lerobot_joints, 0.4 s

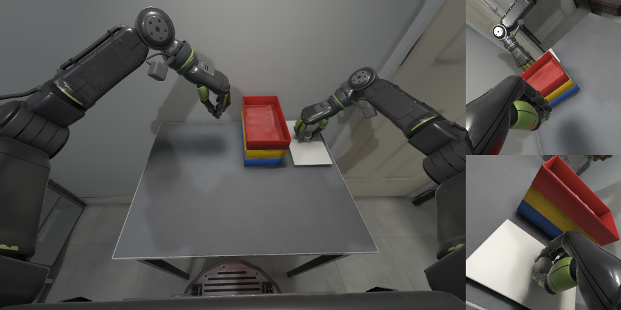R joints 76 45 -73 59 114 -83 -79, 550 -283 36, 0 0 -100, 0 100 0, 17, tips 15 31 124, 21 63 126, 4 63 126, -12 55 122, -28 57 109. L joints 87 28 -67 84 103 -78 -35, 505 34 182, 7 0 -100, 0 100 0, 0, tips 14 -45 123, 21 -51 126, 4 -50 125, -12 -51 122, -28 -53 109. Torso joints 306. Base. Camera 100 -3 488, 63 -2 -77, -3 -100 0
{"right_j1.pos": 76.3, "right_j2.pos": 45.1, "right_j3.pos": -73.0, "right_j4.pos": 59.4, "right_j5.pos": 114.0, "right_j6.pos": -83.4, "right_j7.pos": -79.1, "right_grip.pos": 18, "right_thumb_x.pos": 15.3, "right_thumb_y.pos": 30.6, "right_thumb_z.pos": 123.9, "right_index_x.pos": 20.6, "right_index_y.pos": 63.0, "right_index_z.pos": 126.2, "right_middle_x.pos": 3.6, "right_middle_y.pos": 63.0, "right_middle_z.pos": 125.6, "right_ring_x.pos": -12.4, "right_ring_y.pos": 55.4, "right_ring_z.pos": 121.7, "right_little_x.pos": -27.5, "right_little_y.pos": 57.2, "right_little_z.pos": 109.1, "left_j1.pos": 87.2, "left_j2.pos": 27.8, "left_j3.pos": -67.3, "left_j4.pos": 83.9, "left_j5.pos": 103.0, "left_j6.pos": -78.3, "left_j7.pos": -35.0, "left_grip.pos": 0, "left_thumb_x.pos": 14.0, "left_thumb_y.pos": -44.6, "left_thumb_z.pos": 123.2, "left_index_x.pos": 21.4, "left_index_y.pos": -51.3, "left_index_z.pos": 125.7, "left_middle_x.pos": 3.7, "left_middle_y.pos": -50.1, "left_middle_z.pos": 124.8, "left_ring_x.pos": -12.2, "left_ring_y.pos": -50.7, "left_ring_z.pos": 121.6, "left_little_x.pos": -27.8, "left_little_y.pos": -52.9, "left_little_z.pos": 109.4, "t1.pos": 306.4, "forward.pos": 0.0, "left.pos": 0.0, "turn_left.pos": 0.0}

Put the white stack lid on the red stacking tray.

{"right_j1.pos": 79.6, "right_j2.pos": 45.8, "right_j3.pos": -71.7, "right_j4.pos": 60.9, "right_j5.pos": 113.9, "right_j6.pos": -86.7, "right_j7.pos": -75.9, "right_grip.pos": 2, "right_thumb_x.pos": 18.3, "right_thumb_y.pos": 56.5, "right_thumb_z.pos": 113.9, "right_index_x.pos": 19.8, "right_index_y.pos": 43.9, "right_index_z.pos": 119.2, "right_middle_x.pos": 4.4, "right_middle_y.pos": 52.5, "right_middle_z.pos": 121.3, "right_ring_x.pos": -12.5, "right_ring_y.pos": 56.2, "right_ring_z.pos": 121.7, "right_little_x.pos": -27.5, "right_little_y.pos": 56.7, "right_little_z.pos": 109.1, "left_j1.pos": 87.3, "left_j2.pos": 27.9, "left_j3.pos": -67.3, "left_j4.pos": 83.9, "left_j5.pos": 103.0, "left_j6.pos": -78.3, "left_j7.pos": -34.9, "left_grip.pos": 1, "left_thumb_x.pos": 16.8, "left_thumb_y.pos": -57.9, "left_thumb_z.pos": 117.0, "left_index_x.pos": 20.2, "left_index_y.pos": -41.4, "left_index_z.pos": 121.6, "left_middle_x.pos": 4.0, "left_middle_y.pos": -47.1, "left_middle_z.pos": 123.4, "left_ring_x.pos": -12.2, "left_ring_y.pos": -50.8, "left_ring_z.pos": 121.6, "left_little_x.pos": -27.9, "left_little_y.pos": -53.1, "left_little_z.pos": 109.4, "t1.pos": 306.5, "forward.pos": 0.0, "left.pos": 0.0, "turn_left.pos": 0.0}
